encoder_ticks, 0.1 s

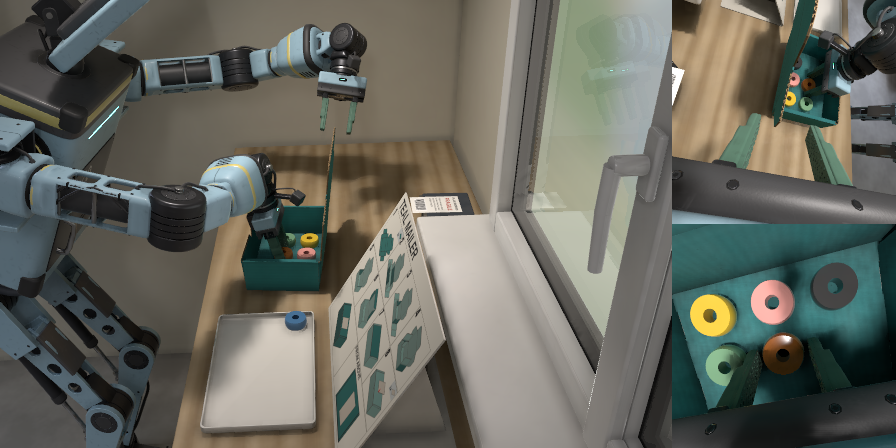R joints 106 12 -98 92 66 -79 83, 512 4 22, 25 0 -97, 2 -100 0, 52. L joints 108 29 -57 54 106 -100 -57, 625 197 245, -11 -62 -78, -99 -2 15, 50. Torso joints 423. Base. Camera 753 -1312 876, -8 86 -51, 100 8 -2
3251,2183,935,3096,2795,1153,2997,52,3275,2383,1402,2664,3249,911,1403,50,423,0,0,2048

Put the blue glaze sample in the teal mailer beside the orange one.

3297,2196,972,3127,2842,1109,2987,52,3275,2384,1402,2666,3249,911,1404,50,423,0,0,2048
